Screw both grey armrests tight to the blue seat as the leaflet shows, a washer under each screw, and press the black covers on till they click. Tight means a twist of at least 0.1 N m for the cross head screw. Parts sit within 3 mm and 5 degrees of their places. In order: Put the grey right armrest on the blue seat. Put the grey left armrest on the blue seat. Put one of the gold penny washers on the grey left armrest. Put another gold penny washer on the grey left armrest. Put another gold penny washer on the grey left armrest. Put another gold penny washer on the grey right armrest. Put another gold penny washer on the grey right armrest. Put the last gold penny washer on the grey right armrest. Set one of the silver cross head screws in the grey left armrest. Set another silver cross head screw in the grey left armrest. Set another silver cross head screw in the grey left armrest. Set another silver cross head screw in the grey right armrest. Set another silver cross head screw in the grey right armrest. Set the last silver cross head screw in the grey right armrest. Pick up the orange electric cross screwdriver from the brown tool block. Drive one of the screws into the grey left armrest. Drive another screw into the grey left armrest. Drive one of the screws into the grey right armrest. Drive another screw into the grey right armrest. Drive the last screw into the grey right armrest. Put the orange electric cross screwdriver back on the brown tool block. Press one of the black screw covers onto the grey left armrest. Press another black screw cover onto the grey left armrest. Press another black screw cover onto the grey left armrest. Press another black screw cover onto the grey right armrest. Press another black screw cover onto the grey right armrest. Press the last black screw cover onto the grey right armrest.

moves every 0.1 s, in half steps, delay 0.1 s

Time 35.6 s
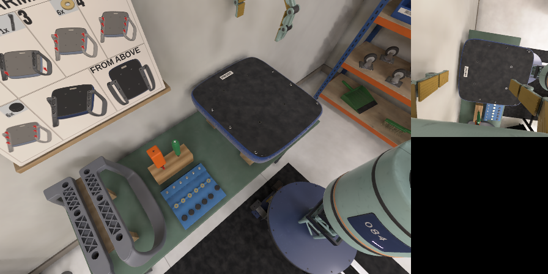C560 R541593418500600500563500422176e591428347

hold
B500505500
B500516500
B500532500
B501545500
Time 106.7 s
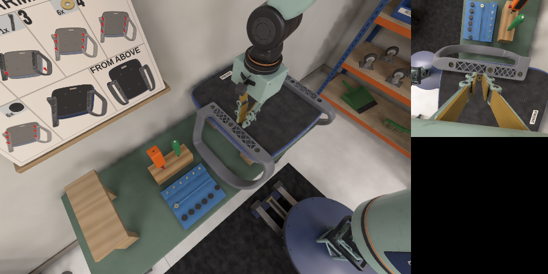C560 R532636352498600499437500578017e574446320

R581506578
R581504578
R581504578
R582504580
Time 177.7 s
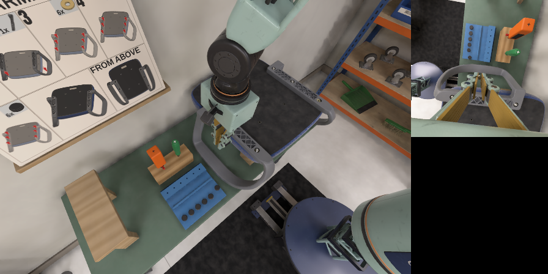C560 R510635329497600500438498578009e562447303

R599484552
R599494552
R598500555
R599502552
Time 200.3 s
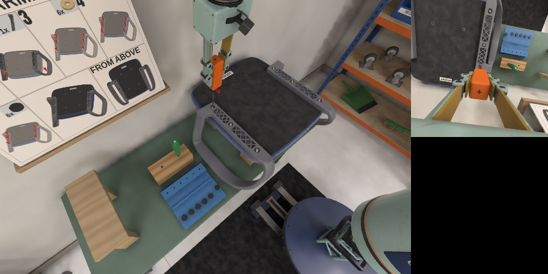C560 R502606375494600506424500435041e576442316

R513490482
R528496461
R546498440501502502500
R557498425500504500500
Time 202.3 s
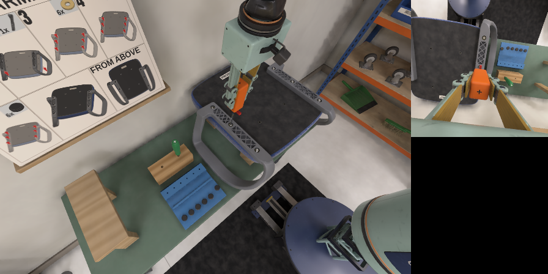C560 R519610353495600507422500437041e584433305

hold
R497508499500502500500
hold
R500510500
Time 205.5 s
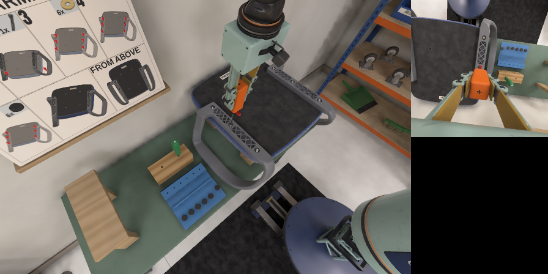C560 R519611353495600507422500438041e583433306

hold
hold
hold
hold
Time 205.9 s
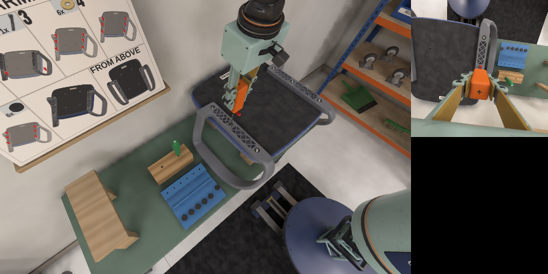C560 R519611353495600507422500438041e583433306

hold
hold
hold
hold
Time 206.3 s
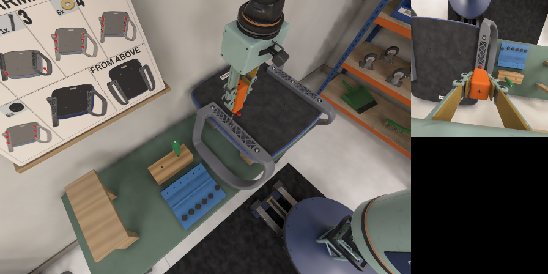C560 R519611353495600507422500437041e583434306

hold
hold
hold
hold
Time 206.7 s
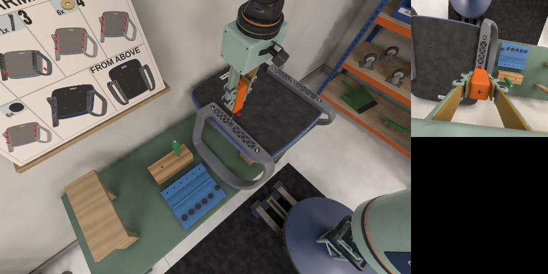C560 R519611353495600507423500436041e583434306

R500510500
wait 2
R500508500498498501500
R500502500498494501500
R500494500
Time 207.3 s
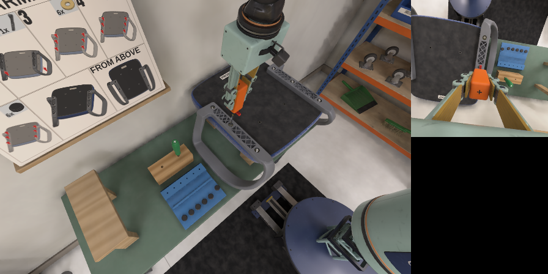C560 R519611353495600506424500435041e583434306

R502484499
R502472499
R500468500
R500472500
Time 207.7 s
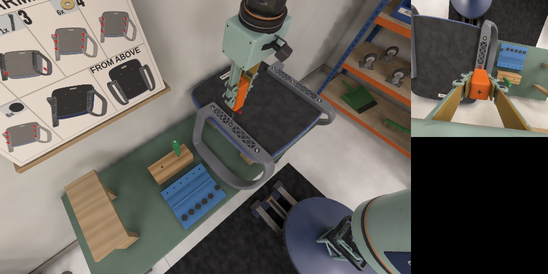C560 R519608353494600506424500434041e585432305

R501482497
R513492484
R526498467500502500500
R540498448
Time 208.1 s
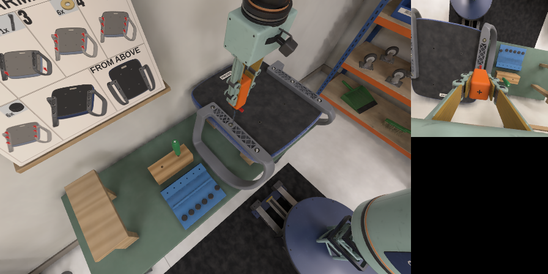C560 R521605351494600506424500435041e587430303

R552498435500502500500
R560498426499504498500
R561498423
R555500430497502497500
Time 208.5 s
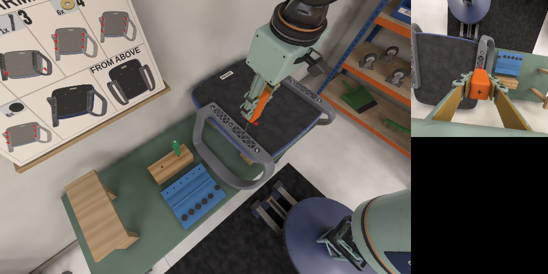C560 R532605336493599508423499437041e593424295

R545504444497502497500
R531514463
R516522479497502497500
R506518493
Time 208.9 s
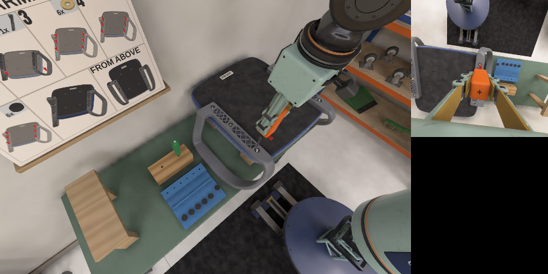C560 R541607326493599508422500437041e598420289

hold
hold
hold
R500500500
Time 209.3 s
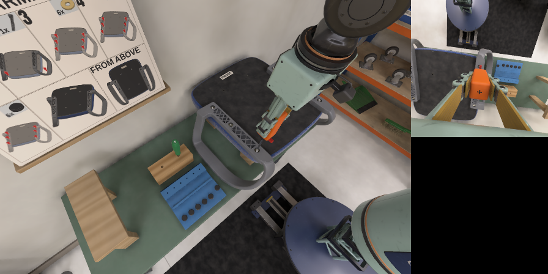C560 R541609325494600507422500438041e596422290

R499504498
R499508496
R499510498
R499508498
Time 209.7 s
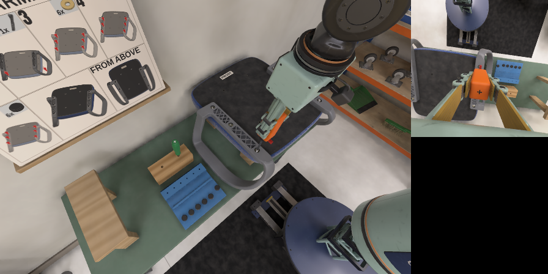C560 R541610325495600507422500438041e595422290

R499510498
R500508500
R500508500
hold
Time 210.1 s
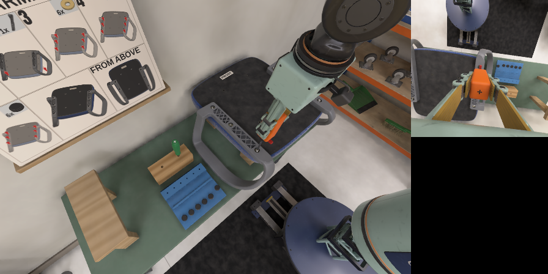C560 R541610325495600507422500438041e594422290

hold
hold
R500508500
hold
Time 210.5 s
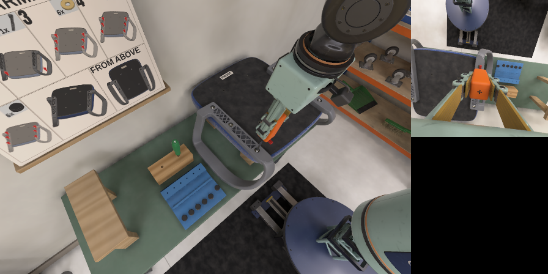C560 R541610325494600507422500438041e594422290

hold
hold
hold
hold
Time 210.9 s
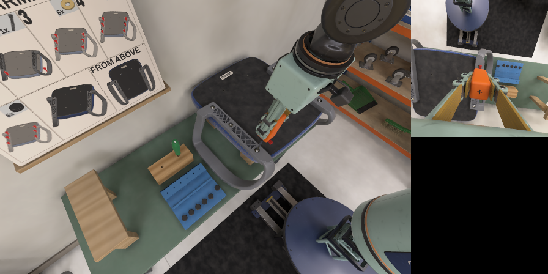C560 R541610325494600507422500438041e594422291

R500508500
hold
hold
hold
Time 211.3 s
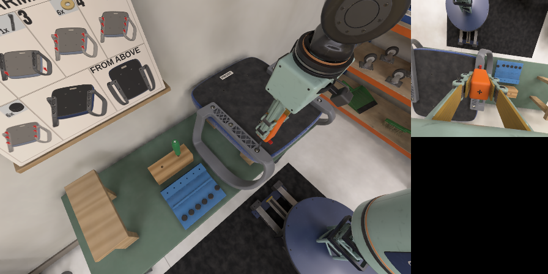C560 R541610325495600507422500438041e594423291

hold
hold
R500508500
hold
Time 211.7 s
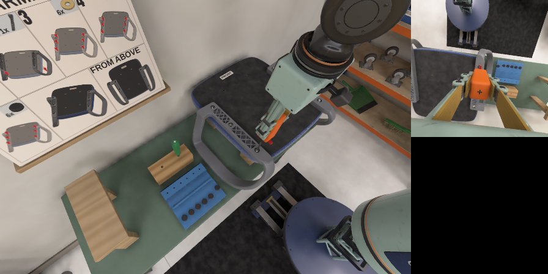C560 R541611325495600507422500438041e594423291

hold
hold
R500508500
hold
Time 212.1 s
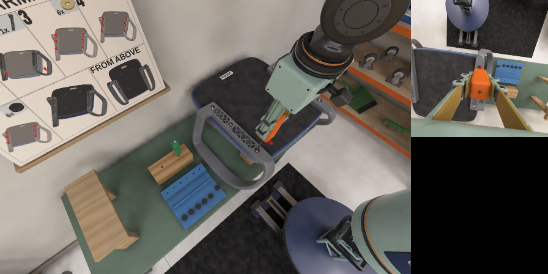C560 R541611325495600507422500438041e594423291

hold
R500508500
hold
hold
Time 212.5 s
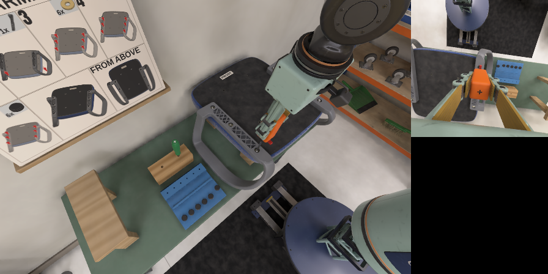C560 R541611325494600507422500438041e594423291

hold
R500508500
hold
hold
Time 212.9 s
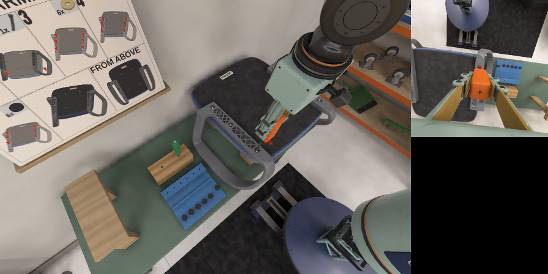C560 R541611325494600507422500438041e593423291

hold
hold
R500508500
hold
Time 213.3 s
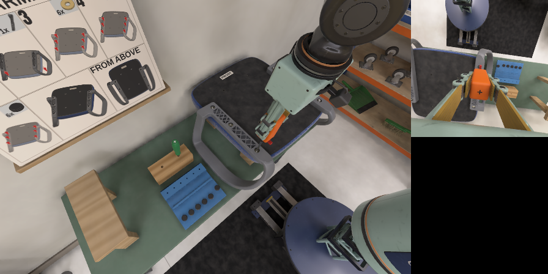C560 R541611325494600507422500438041e593423291

hold
hold
R502508499
hold
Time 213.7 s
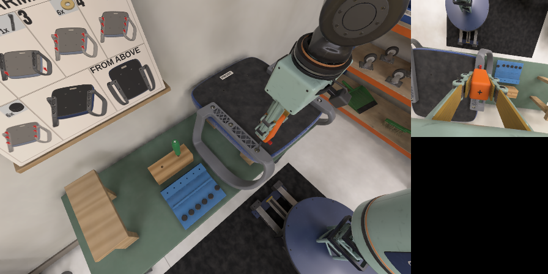C560 R541611325494600507422500438041e593423291

hold
hold
hold
hold
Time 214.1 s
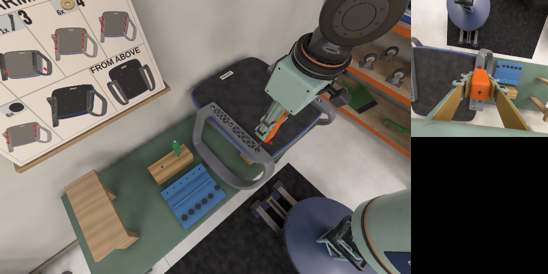C560 R541611325494600507423500436041e593423291

hold
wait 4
R500506500498498501500
R500502500498494501500
R500494500
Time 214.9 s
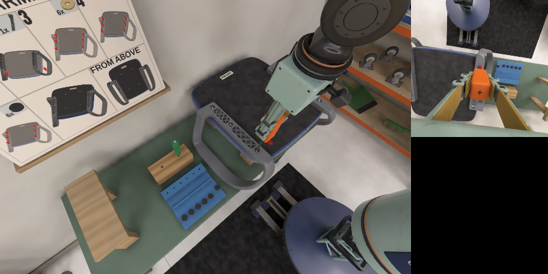C560 R541611325494600507423500436041e593423291

R502482499500498500500
R502472499
R500468500
R498474501
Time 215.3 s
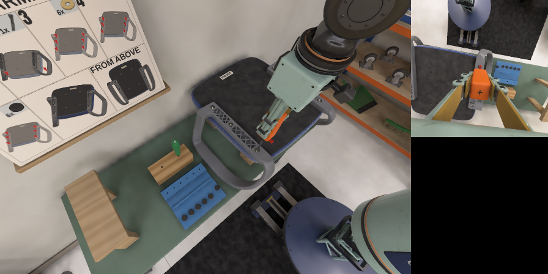C560 R541608325494600506425499434041e596421290

R503480501
R516490513
R535496525
R555500543
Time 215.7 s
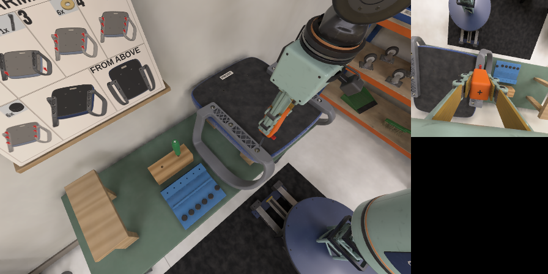C560 R542604326494600506425500434041e600419289

R568500555500502500500
R579500562
R583500565503502497500
R584498562
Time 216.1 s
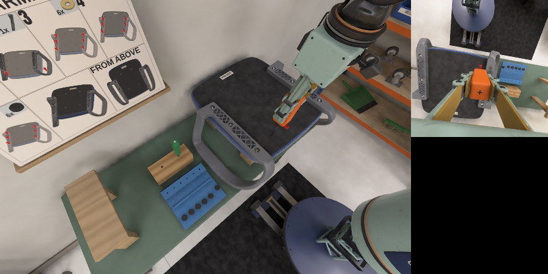C560 R556605337492600505424497435041e608418295

R584498562502502495500
R584498564502504495500
R583500567
R583500565
